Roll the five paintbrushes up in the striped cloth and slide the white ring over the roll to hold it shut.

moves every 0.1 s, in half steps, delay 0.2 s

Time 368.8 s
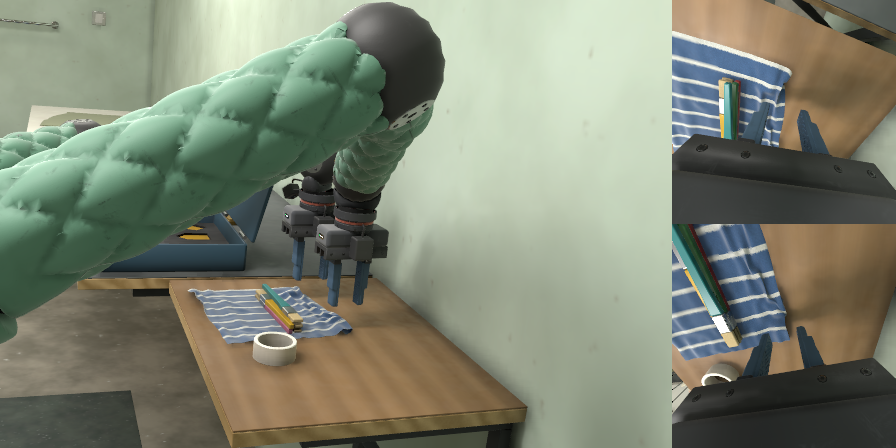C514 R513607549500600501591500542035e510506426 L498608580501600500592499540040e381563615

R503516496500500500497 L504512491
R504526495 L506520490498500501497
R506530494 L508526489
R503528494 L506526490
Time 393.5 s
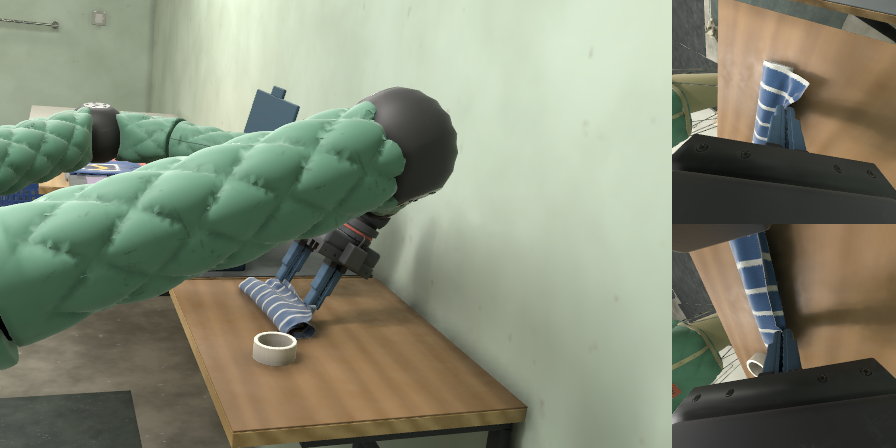C514 R499609547457588482579547539002e516525431 L486609577458589481581546536001e388554613

hold
R500502496500500500515 L501500497500500500514
R503502496500500500508 L502500499500500500508
R503504498 L503500501
R503504498 L503502501
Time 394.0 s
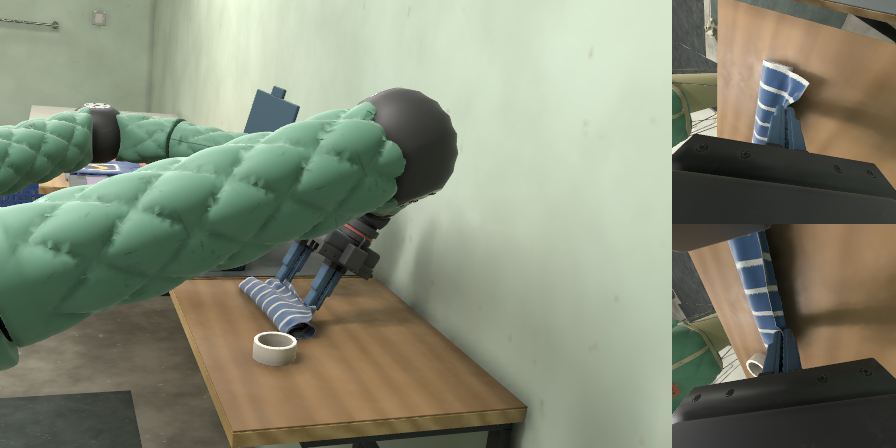C514 R499609547457588482579547539002e517525431 L486609577458589481581546536001e389554613

R503506498500500500505 L504504500500500500506
R505504497501500497509 L504504500502500499509
R506504499503500496500 L504502500503500496500
R506502499503500494509 L504502500502500492507
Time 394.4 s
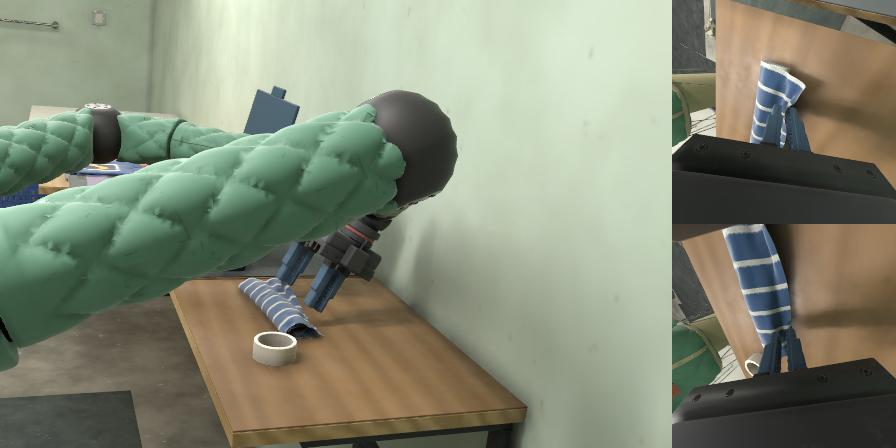C514 R500610548457588482579547539009e517526432 L487610578458589481581547536009e389554613

R508504498505500488500 L505504502505500488500
R509504500507500484500 L506506503507500484500
R506506499507500484500 L505506502507500484500
R505508497507500484500 L504506500507500484500
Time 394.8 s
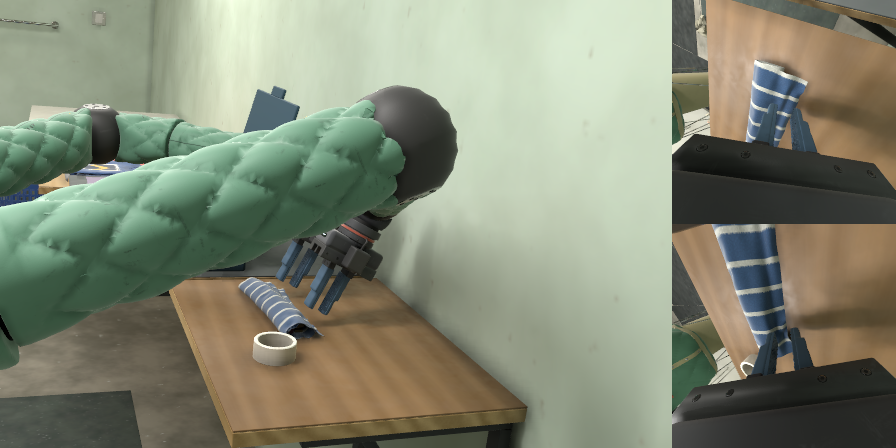C514 R501611548462591484582542540020e516524431 L488610579462591483583541537020e388555613

R503512496507500484500 L502510499507500484500
R501512497508500486500 L499512498507500487500
R501512497507500487500 L499512498507500487500
R501512497505500488500 L498510497505500488500
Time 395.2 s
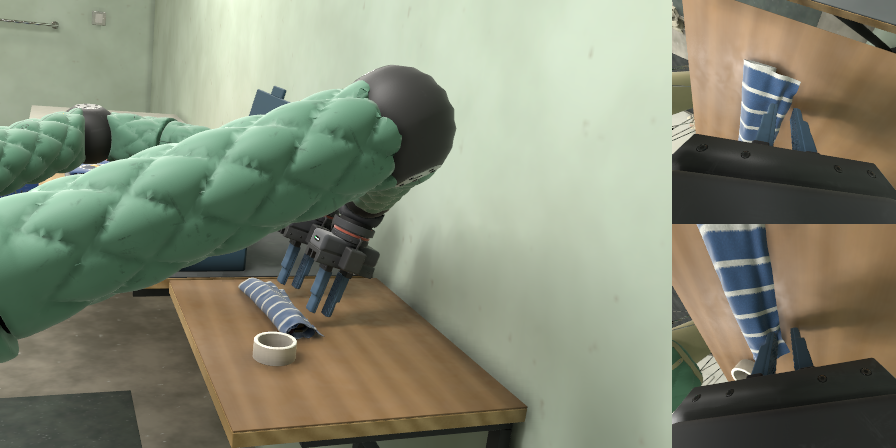C514 R503612548472595489586530542020e515519430 L489612579473596488587529539020e384555614

R500512496507500487500 L498510497505500488500
R500512496507500487500 L499512498507500487500
R500510496506500490500 L498510497506500490500e467510507
R498508497503500494500 L497508495502500492500
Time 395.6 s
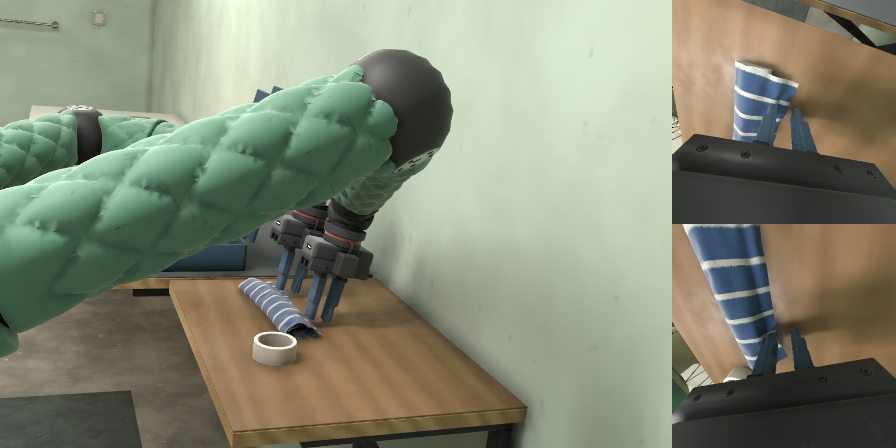C514 R502615548481598493588520543020e514516429 L488614580482598492590520540020e379557615

R497506495 L495504496
R494504494501500497500 L495502496
L495500496
R498500497 L497500495
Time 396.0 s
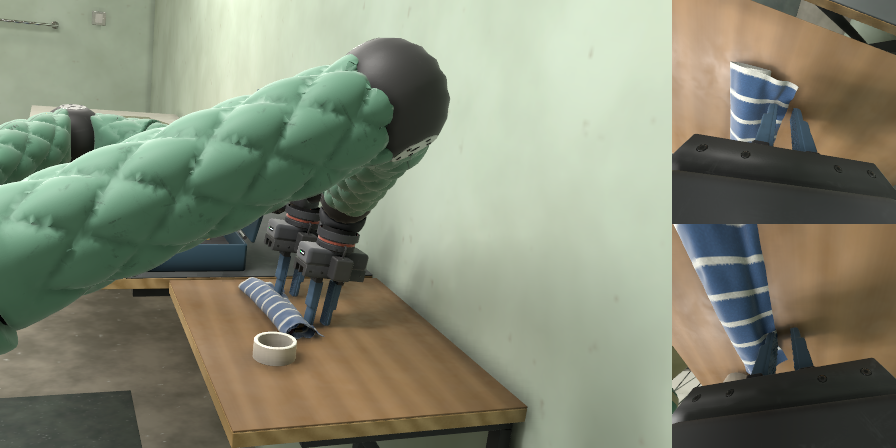C514 R502617548486599495589514543020e513514429 L488616580488599495591513540020e376556616

R498500497
hold
L498500497
hold
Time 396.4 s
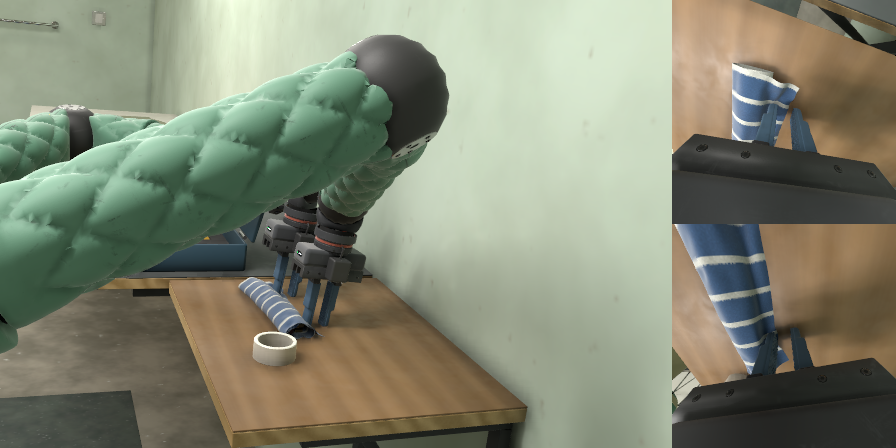C514 R501617547487599496589513544020e512513429 L487616579488599494591513540020e376557616

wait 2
R503500496 L503498496
R503498498 L503496498
R506494499 L505494497
R506490499500500500505 L506490499500500500505
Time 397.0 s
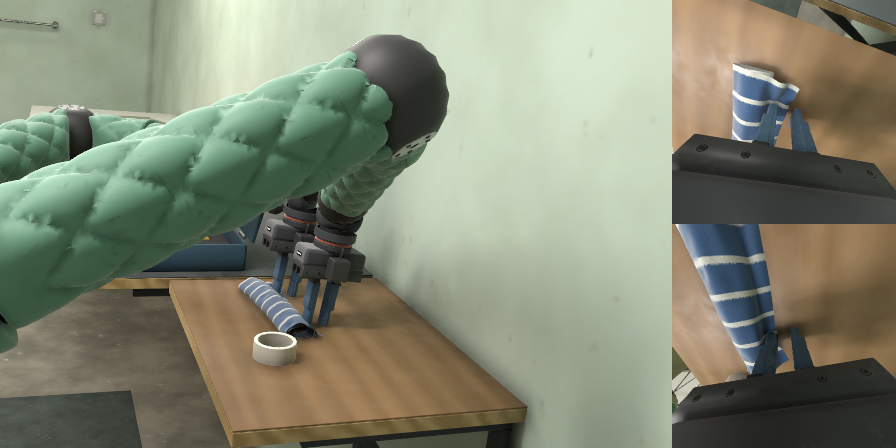C514 R501617547487599496589513544020e512513429 L487616579488599494591513540020e376557616

R505482497 L504484500
R504476495500500500506 L503478501
R504466491 L501470497
R501460486500500500505 L499462494500500500506
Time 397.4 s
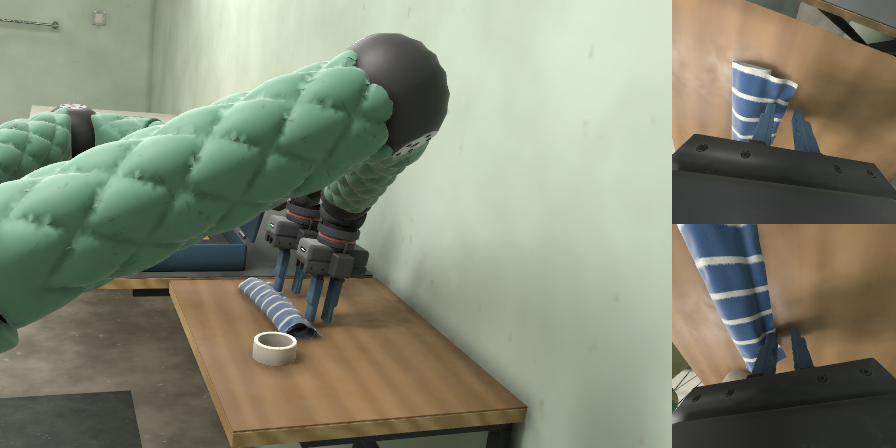C514 R503615548487599496589514544025e512512428 L488614580488599494591513540025e377556616

R498460480499496498500 L497462490
R495464475499492494505 L495468487499500498506
R493474467498484488500 L494480485495500496500
R491482459497478483505 L495488482492500493505
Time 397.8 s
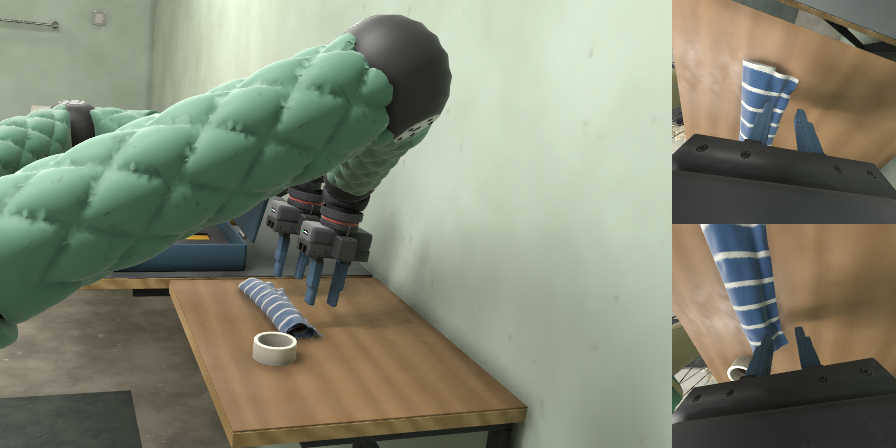C514 R503606545488599495589513545031e512508425 L488607579488599494591513540031e376554615

R490486453495472480500 L495494480492500493500e469512506
R492490452495470480505 L496496477492498493505
R492490452495472478500 L496496477491498491500
R492490452495472478505 L495498478489500492506
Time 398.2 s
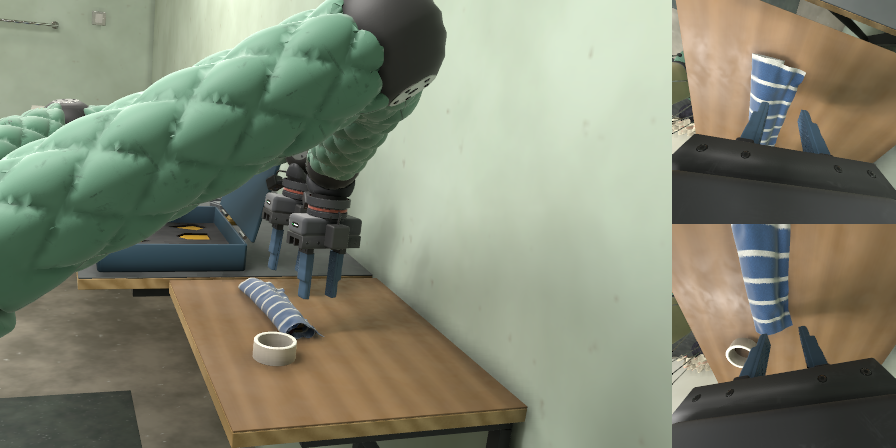C514 R501602538500600492582504558041e508499420 L487604576492599490591511540042e374554616

R487490452495470478500 L495498478489500492500
R487490452495470480505 L495498478492498493505
R490490453495470480500 L496496477492498493500
R490492453495470478504 L498498476491500491503
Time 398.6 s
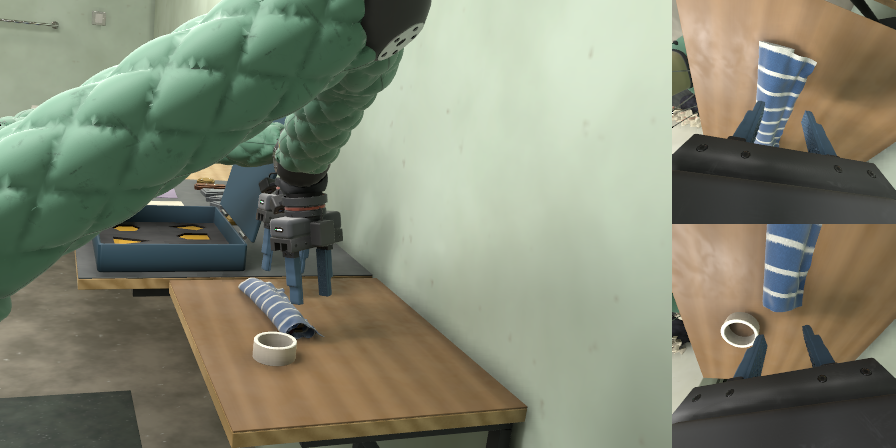C514 R499600529516598491569496572051e503489416 L486603573497599483591509539053e370555617

R488494458495472480500 L498500476491500491500
R484496463495470480504 L496500477492500493500
R483502470495470478500e458478548 L500500475492500493500
R484506479495472478503e457482558 L505502472492500493500
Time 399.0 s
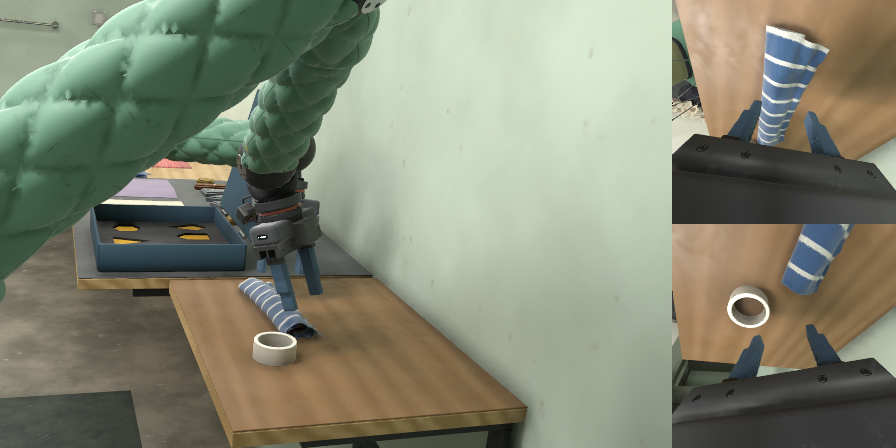C514 R496598519535594493548489587060e497481412 L485603568504597476592506540061e367557617

R484508484495472480500e460488559 L506502474492498493500
R482510485495470480503 L506502474492498493504
R481510486496470477500 L505504472492500493500
R482510487497472479503 L503504473493500495497
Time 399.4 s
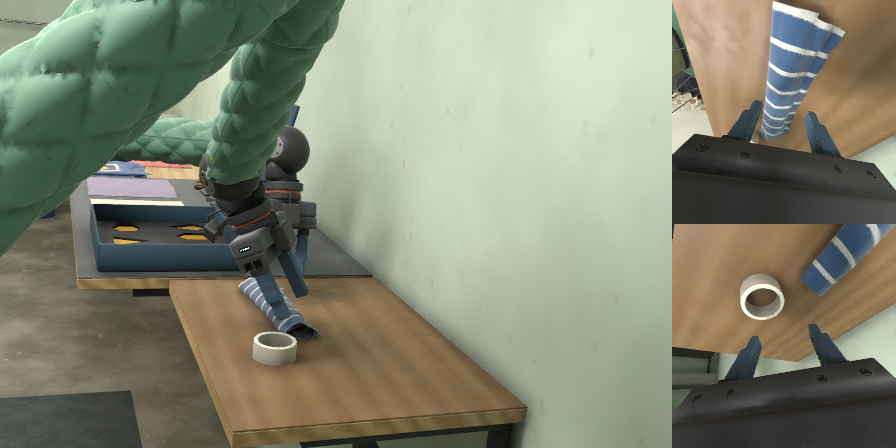C514 R493599514550587499525486596067e490474413 L485603563509595470592504540061e365558617

R482510487495470480500 L505504472493500495500
R483510486495470480503 L505504472492500493500
R482510485497470479500 L507506471492498493500
R479510487496470477503e457498563 L506506474492498493500
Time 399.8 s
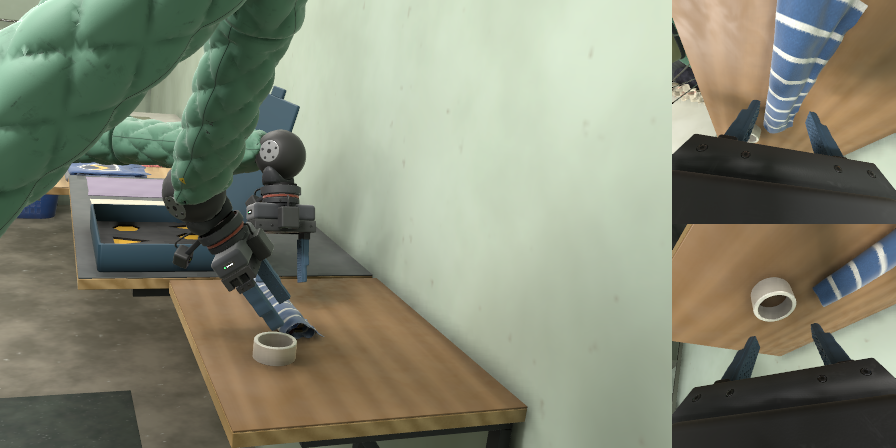C514 R489601512562578509501487599073e483469417 L486604558513593465592503540062e365560618

R481508486495472478500e455498564 L506504474492500493500
R482508487495472478500e464504559 L505504472492500493500
R484510488496472481500e495522549 L505506472494500494500e479512503
R488514491497474483503e523538542 L505508472495500496500
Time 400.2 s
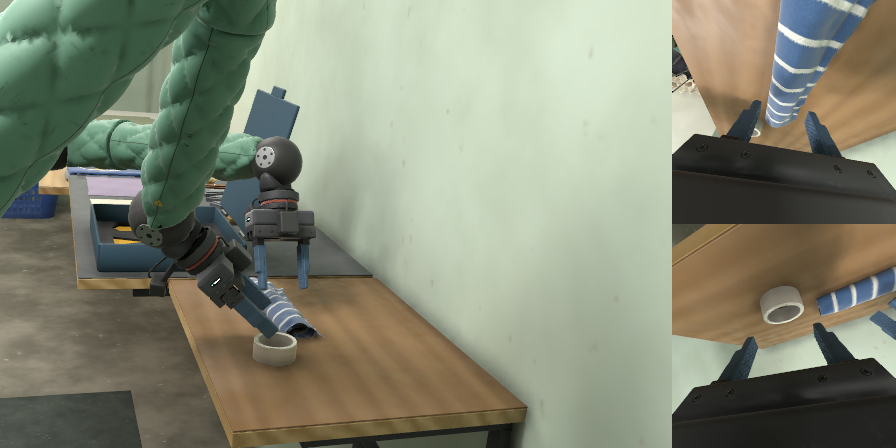C514 R485602510570568522477493597079e476466421 L488605553518590459591501540062e364562618

R497518495498482488500e532546541 L507510476495500496500
R507520501498490492500e530548541 L505516481
R515522506500496496500e537552537 L506520485
R517524506e530550538 L504520486
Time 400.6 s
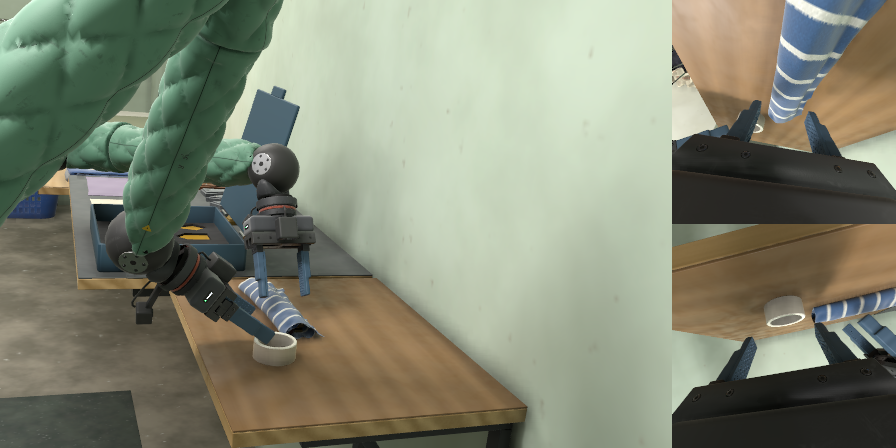C514 R483605508573560533460499592082e481470423 L489606547521587456591499540062e365562618

R520524507e514538542 L504520486
R520524507e505532545 L503520485
R519522505e506532543 L503520485
R517520506e523544533 L504520486
